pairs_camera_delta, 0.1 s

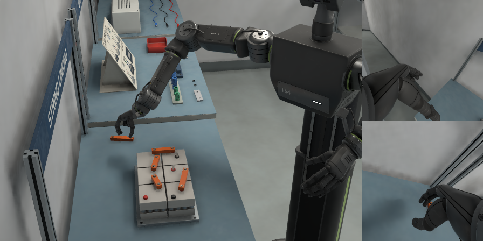R -223 53 1900, -8 90 43, -87 -28 41, 36, tips 13 15 104, 20 63 105, 6 64 105, -9 33 56, -18 32 50. L 311 132 1169, -71 42 57, 31 -54 78, 81, tips 13 10 103, 18 -89 104, 3 -89 105, -11 -90 102, -24 -88 86. Base. Camera 1112, -2 -86 -51

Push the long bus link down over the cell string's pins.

R: position x=-5 y=-3 z=+20 rotation rx=-1.4 ry=+9.7 rz=+7.1 thumb thumb_x=+0 thumb_y=+0 thumb_z=+0 index index_x=+0 index_y=+0 index_z=+0 middle middle_x=+0 middle_y=+0 middle_z=+0 ring ring_x=+0 ring_y=+0 ring_z=+0 little little_x=+1 little_y=+0 little_z=-1 | L: position x=+0 y=+0 z=+0 | base forward=+0 left=+0 turn_left=+0.0
